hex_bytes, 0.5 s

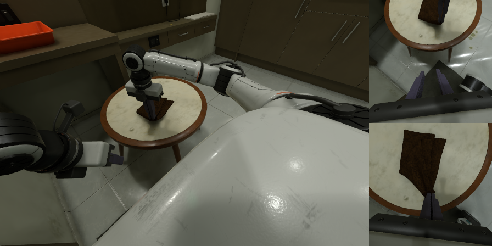R -149 423 420, 0 100 4, 96 1 -26, 2. L -226 379 179, 0 93 36, 100 0 2, 38. Camera 978, 0 75 66, 100 0 0

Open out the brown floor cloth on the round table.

5C87E4AA17F67A3870FF18007FF800800800800B38
